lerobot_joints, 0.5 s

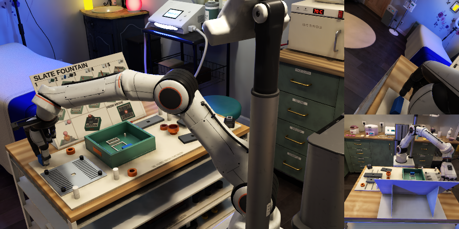R joints -29 31 73 -41 53 32, 746 322 39, 2 0 -100, 100 -5 2, 30, tips 21 31 176, 21 103 178, 9 61 105, -14 57 94, -31 56 84. Torso joints 350. Base. Camera -447 727 740, 68 -59 -43, -67 -74 -5
{"j1.pos": -29.3, "j2.pos": 31.3, "j3.pos": 73.1, "j4.pos": -41.4, "j5.pos": 52.7, "j6.pos": 32.3, "grip.pos": 22, "thumb_x.pos": 20.7, "thumb_y.pos": 31.0, "thumb_z.pos": 176.0, "index_x.pos": 21.1, "index_y.pos": 102.8, "index_z.pos": 177.9, "middle_x.pos": 8.9, "middle_y.pos": 61.4, "middle_z.pos": 105.1, "ring_x.pos": -13.9, "ring_y.pos": 56.9, "ring_z.pos": 93.9, "little_x.pos": -30.5, "little_y.pos": 55.5, "little_z.pos": 84.4, "t1.pos": 350.0, "forward.pos": 0.0, "left.pos": 0.0, "turn_left.pos": 0.0}

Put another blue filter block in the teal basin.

{"j1.pos": -29.2, "j2.pos": 31.2, "j3.pos": 73.0, "j4.pos": -41.4, "j5.pos": 52.7, "j6.pos": 32.2, "grip.pos": 21, "thumb_x.pos": 20.8, "thumb_y.pos": 32.9, "thumb_z.pos": 176.5, "index_x.pos": 21.0, "index_y.pos": 100.0, "index_z.pos": 177.9, "middle_x.pos": 8.7, "middle_y.pos": 62.0, "middle_z.pos": 105.0, "ring_x.pos": -14.0, "ring_y.pos": 56.9, "ring_z.pos": 93.7, "little_x.pos": -30.3, "little_y.pos": 55.5, "little_z.pos": 84.4, "t1.pos": 350.0, "forward.pos": 0.0, "left.pos": 0.0, "turn_left.pos": 0.0}
